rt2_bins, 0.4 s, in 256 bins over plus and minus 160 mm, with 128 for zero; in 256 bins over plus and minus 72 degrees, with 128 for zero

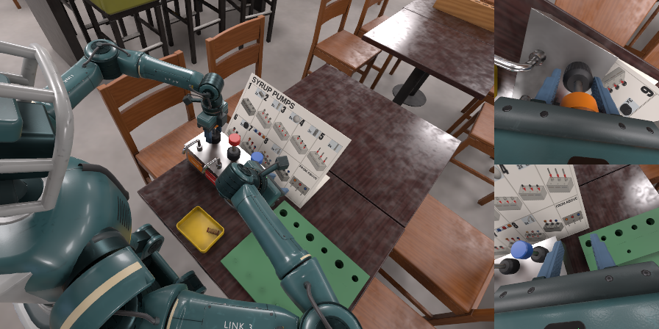R 469 -217 244, 69 -13 -71, -18 -98 0, 44. L 517 98 140, 0 0 -100, 97 24 0, 50. Base. Camera 122 -376 850, 45 35 -82, 69 -72 7

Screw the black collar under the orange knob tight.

0 128 128 128 128 128 128 153 128 128 128 128 128 126 175 128 128 128
